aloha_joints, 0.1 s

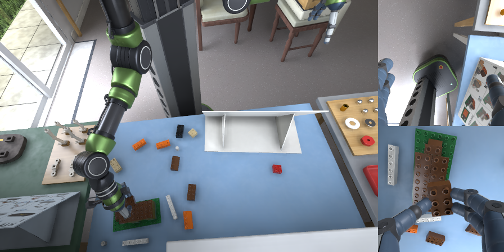R joints 54 -2 84 30 -55 128, 353 -527 138, -3 1 -100, -97 23 3, 25, tips 0 -21 144, 12 21 147, -12 21 146. L joints 54 -7 120 42 -107 106, 328 441 322, 0 0 -100, 82 -58 0, 126, tips 0 75 145, 12 -74 147, -12 -74 147. Torso joints 823. Base. Camera 634 -374 863, -46 24 -86, 60 79 -10
[0.944, -0.122, 2.087, 0.737, -1.862, 1.842, 1.00, 0.000, 0.075, 0.145, 0.012, -0.074, 0.147, -0.012, -0.074, 0.147, 0.947, -0.032, 1.460, 0.518, -0.960, 2.231, 0.20, 0.000, -0.021, 0.144, 0.012, 0.021, 0.147, -0.012, 0.021, 0.146, 0.823, 0.000, 0.000, 0.000]

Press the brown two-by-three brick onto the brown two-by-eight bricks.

[0.944, -0.122, 2.087, 0.737, -1.862, 1.842, 1.00, 0.000, 0.075, 0.145, 0.012, -0.074, 0.147, -0.012, -0.074, 0.147, 0.977, 0.044, 1.366, 0.424, -0.866, 2.410, 0.08, 0.000, 0.004, 0.132, 0.012, -0.002, 0.137, -0.012, 0.000, 0.138, 0.823, 0.000, 0.000, 0.000]
